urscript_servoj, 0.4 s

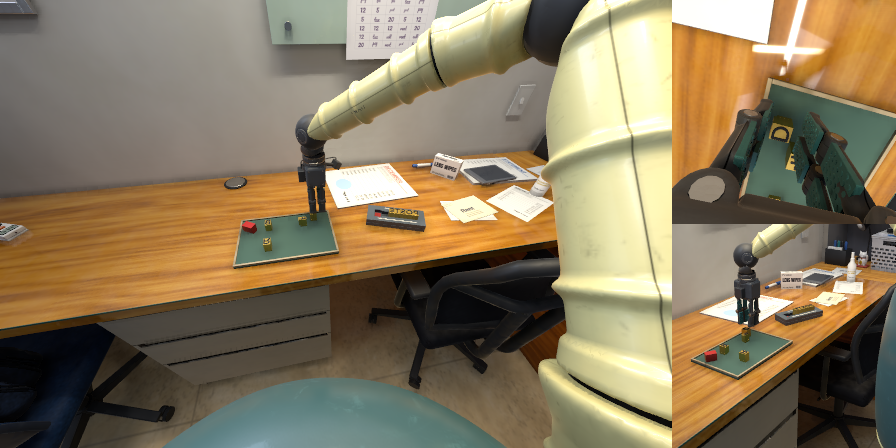R joints 132 7 45 95 137 58 135, 726 84 70, 0 1 -100, -98 -20 0, 35. Torso joints 425. Camera 134 2 511, 74 2 -67, 3 -100 0
servoj([2.3022, 0.1183, 0.7889, 1.6608, 2.3881, 1.0123, 2.3637])
rq_move(176)
set_torso([0.425])

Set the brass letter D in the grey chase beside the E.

servoj([2.2814, 0.1089, 0.7731, 1.6736, 2.3665, 0.9723, 2.3734])
